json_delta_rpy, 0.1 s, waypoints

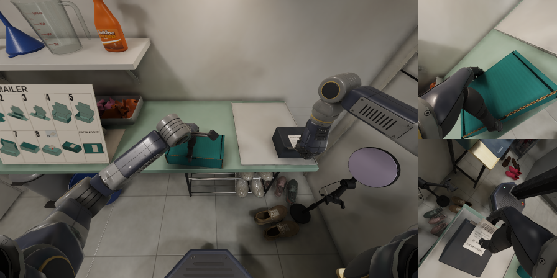R 486 -343 99, 50 0 -86, -86 0 -50, 30, tips 15 24 125, 24 69 125, 6 69 125, -10 41 66, -21 39 60. L 522 62 51, 2 0 -100, -99 11 -2, 96, tips 15 22 118, 21 -116 118, 4 -115 120, -12 -115 116, -28 -107 100. Base. Head 0 49. Camera 111 -1 561, 66 0 -75, 0 -100 0

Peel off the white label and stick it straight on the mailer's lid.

{"right": {"position": {"x": -0.9, "y": 0.2, "z": -0.4}, "grip": 0.23, "thumb": {"thumb_x": 0.0, "thumb_y": 6.4, "thumb_z": -0.5}, "index": {"index_x": 0.0, "index_y": -3.5, "index_z": 0.5}, "middle": {"middle_x": 0.0, "middle_y": -4.4, "middle_z": 0.0}, "ring": {"ring_x": 0.1, "ring_y": 0.1, "ring_z": -1.7}, "little": {"little_x": -0.2, "little_y": 0.0, "little_z": -0.3}}, "left": {"position": {"x": -0.9, "y": -0.3, "z": -2.5}, "rotation": {"roll": 0.0, "pitch": 0.6, "yaw": -0.6}, "thumb": {"thumb_x": 0.0, "thumb_y": -14.0, "thumb_z": 5.0}, "index": {"index_x": -0.1, "index_y": 13.8, "index_z": 4.9}, "middle": {"middle_x": 0.0, "middle_y": 6.6, "middle_z": 2.0}, "ring": {"ring_x": 0.0, "ring_y": 2.0, "ring_z": 1.0}}, "base": {"forward": -0.5, "left": 0.5, "turn_left": 0.0}, "head": {"pan": 0.6, "tilt": 0.0}}
